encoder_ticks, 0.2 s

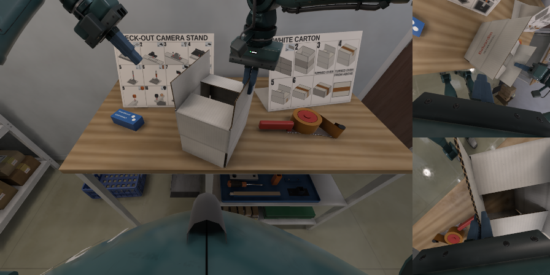R joints 121 19 -122 77 -57 79 71, 529 -115 1090, 0 0 -100, 43 90 0, 3. L joints 87 37 -57 68 107 -101 33, 549 180 1165, -4 -57 -82, -6 -82 57, 0. Torso joints 428. Base. Head 0 48. Camera 108 0 1354, 67 0 -74, 0 -100 0
3423,2269,658,2926,1404,2943,2859,3,3036,2466,1405,2822,3265,900,2428,0,428,0,0,2048,2049,2595

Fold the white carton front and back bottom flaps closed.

3427,2270,655,2936,1406,2939,2886,0,3036,2466,1405,2822,3265,900,2428,1,428,0,0,2048,2049,2594
